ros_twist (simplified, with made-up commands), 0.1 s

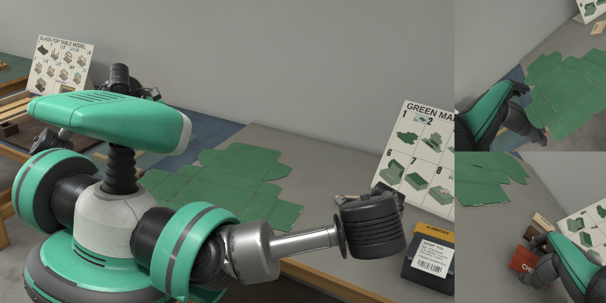R 599 -349 822, 0 0 -100, 85 53 0, 48, tips 16 13 124, 24 76 125, 7 77 125, -10 43 56, -22 42 51. L 439 216 1051, 0 0 -100, -100 0 0, 96, tips 15 12 123, 21 -106 124, 4 -106 125, -13 -107 122, -28 -104 102. Base. Camera -417 -610 1629, 72 50 -48, 56 -83 -2

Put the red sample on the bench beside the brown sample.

right_twist: {linear: {x: -0.004, y: -0.002, z: -0.024}, angular: {x: 0.00, y: 0.00, z: 0.00}}
right_gripper: {position: 0.034}
right_thumb: {thumb_x: 0.000, thumb_y: 0.000, thumb_z: 0.000}
right_index: {index_x: 0.000, index_y: 0.000, index_z: 0.000}
right_middle: {middle_x: 0.000, middle_y: 0.000, middle_z: 0.000}
right_ring: {ring_x: 0.000, ring_y: 0.000, ring_z: 0.000}
right_little: {little_x: 0.000, little_y: 0.000, little_z: 0.000}
left_twist: {linear: {x: 0.000, y: 0.000, z: 0.000}, angular: {x: 0.00, y: 0.00, z: 0.00}}
left_gripper: {position: 0.096}
left_thumb: {thumb_x: 0.000, thumb_y: 0.000, thumb_z: 0.000}
left_index: {index_x: 0.000, index_y: 0.000, index_z: 0.000}
left_middle: {middle_x: 0.000, middle_y: 0.000, middle_z: 0.000}
left_ring: {ring_x: 0.000, ring_y: 0.000, ring_z: 0.000}
left_little: {little_x: 0.000, little_y: 0.000, little_z: 0.000}
cmd_vel: {linear: {x: 0.000, y: 0.000}, angular: {z: 0.00}}
